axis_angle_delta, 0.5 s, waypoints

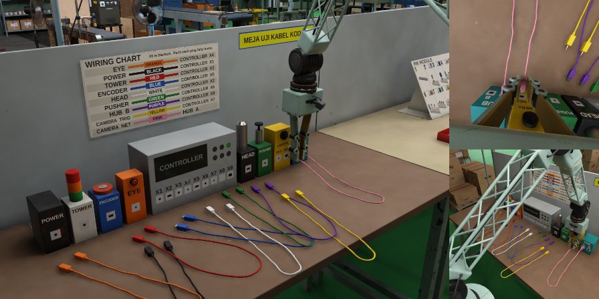R -67 -794 925, 0 -5 -100, 100 -1 0, 15. Base. Camera 1041 232 1540, -56 -74 -37, -79 61 -2

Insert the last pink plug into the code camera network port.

position: 0.0 -0.7 -0.2; rotation: -0.83 0.37 0.42 0.5; gripper: 0.0
base: 0.0 0.0 0.0
